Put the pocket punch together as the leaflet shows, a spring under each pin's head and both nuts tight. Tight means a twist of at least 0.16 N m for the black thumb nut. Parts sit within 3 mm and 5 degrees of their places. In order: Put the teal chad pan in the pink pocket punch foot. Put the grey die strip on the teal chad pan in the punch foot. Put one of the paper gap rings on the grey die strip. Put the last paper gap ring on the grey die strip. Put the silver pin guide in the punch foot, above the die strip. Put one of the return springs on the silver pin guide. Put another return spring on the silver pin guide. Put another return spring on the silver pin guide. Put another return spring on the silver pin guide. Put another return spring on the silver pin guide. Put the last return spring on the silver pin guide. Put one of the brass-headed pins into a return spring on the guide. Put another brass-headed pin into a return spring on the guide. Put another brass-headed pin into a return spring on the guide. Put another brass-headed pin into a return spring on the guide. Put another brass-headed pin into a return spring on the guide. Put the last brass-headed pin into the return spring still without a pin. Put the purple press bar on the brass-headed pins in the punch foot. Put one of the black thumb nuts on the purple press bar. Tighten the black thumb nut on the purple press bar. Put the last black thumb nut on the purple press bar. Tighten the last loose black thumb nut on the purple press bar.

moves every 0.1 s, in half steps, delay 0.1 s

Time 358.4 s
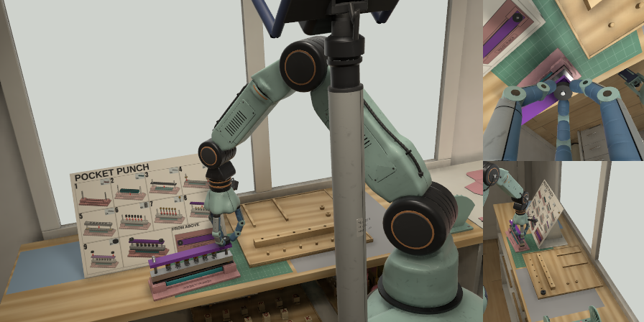C523 R477672522499600500559501419024t500480647i517509647m482511647e533552487

R500500500498604499500i492497496m508494496
R500500500498606499500t500507497i491496496m509493496
R500500500498606499500t500508497i490495495m510492495
R500500500498608499500
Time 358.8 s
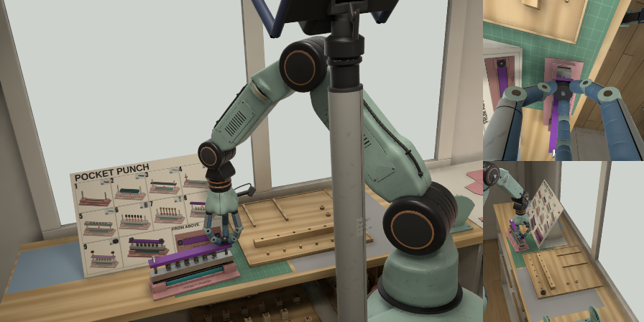C523 R477672522499600500485500401022t500481646i516509646m483511646e532552487

R500500500500608500500
R500500500500608500500
R500500500498608499500i489495495
R499500502497608501500
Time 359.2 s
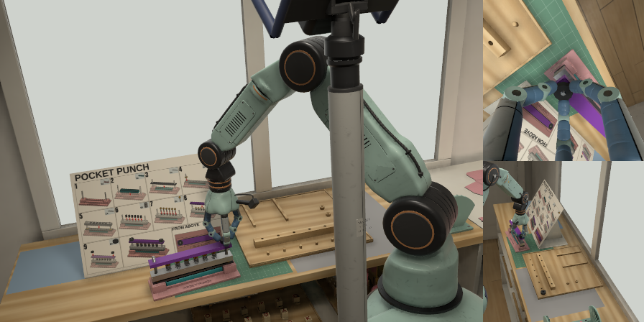C523 R477672522499600500417499444022t500481646i516509646m483510646e532552487

R499500502499608502500
R500500500500608500500
R500500500498606499500
R502500501498606499500
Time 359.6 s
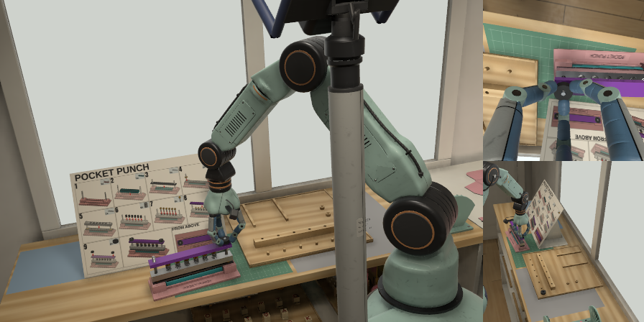C523 R477672522499600500402499522022t500481646i516509647m483510646e532552487

R502500501497608501500
R500500500499606502500
R500500500500608500500
R500500500498608499500t500508496m509491495
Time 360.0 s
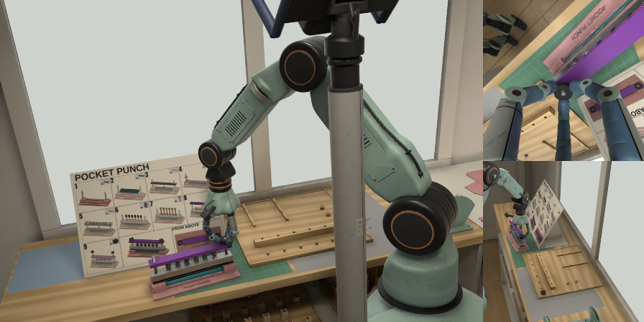C523 R477672522499600500449499586022t500481646i516509647m483510646e532552487

R500500500498608499500
R502500501500608500500
R500500500500608500500
R500500500499606502500
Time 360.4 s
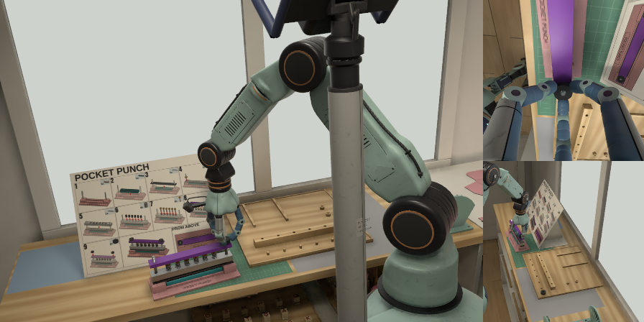C523 R477672522499600500529500596022t500481646i516509647m483509646e532552487

R500500500499606502500
R500500500500608500500i488498494m508491495
R500500500498608499500
R500500500498608499500t500505498i490505497m503491497
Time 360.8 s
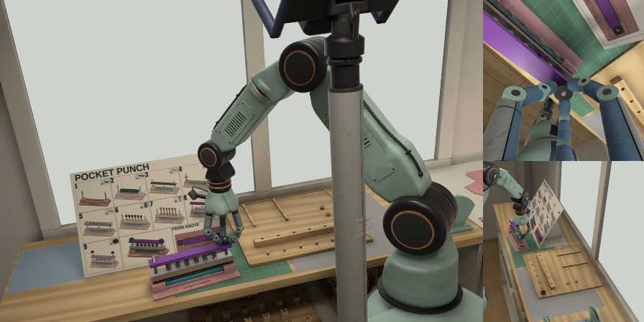C523 R477672522499600500589501545021t500482646i518504646m485512646e532552487

R502500501500608500500t500506498i489507497m503488496
R501500498500490500500t500507497i487508497m503485496
Ri489504497
Rt500509496i492499497
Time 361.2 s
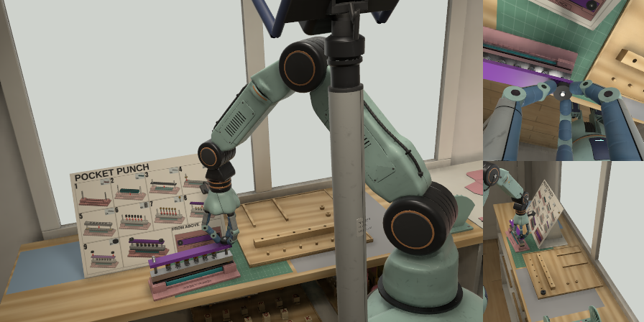C523 R477672522499600500599501517021t500480646i514511645m485511646e532552487

Ri494496497
hold
Rt500510496i493494496m507487494
R498498499500502500500t500516492i485490491m514482489
R498498499500504500500t500521490i480486487m519479485
R498498499500504500500t500521489
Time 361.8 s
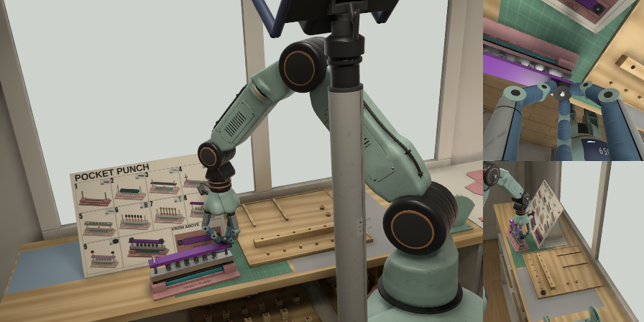C523 R477672522499600500598501518021t500481646i513511645m484511646e532552487

R497498497500506500500m519479485
R498498499500510500500
R498498499502514501500i481486487
R498498499502512501500
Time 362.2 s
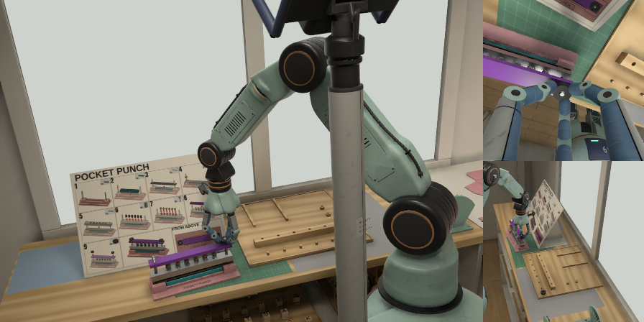C523 R477672522500600500599500513020t500481646i513510645m485511646e532552487

R498498499499508502500
R497498501499508502500i481488488m517477485
R497498501500508500500
R500500500500498500500
